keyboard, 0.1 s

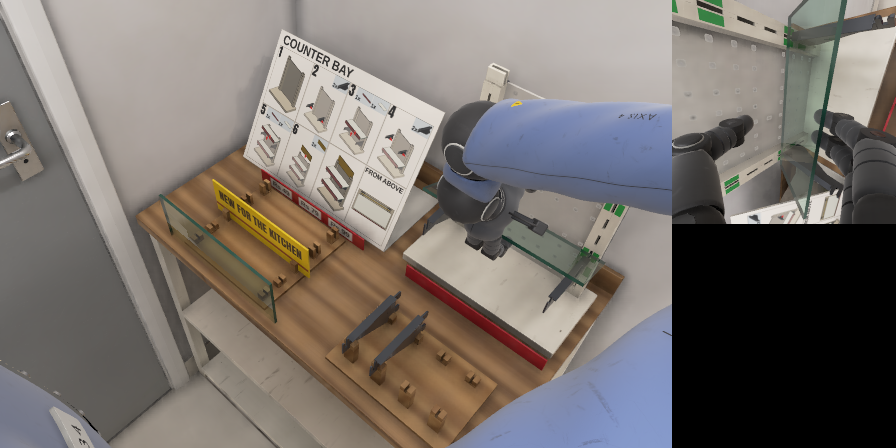R 294 724 664, 48 70 52, -48 71 -51, 78, tips 0 -52 177, 15 48 178, -15 49 178. Camera 934, 0 75 66, 100 0 0

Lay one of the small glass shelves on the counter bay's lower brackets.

> f9 s1 k2 j2 x2 index 0 1 0
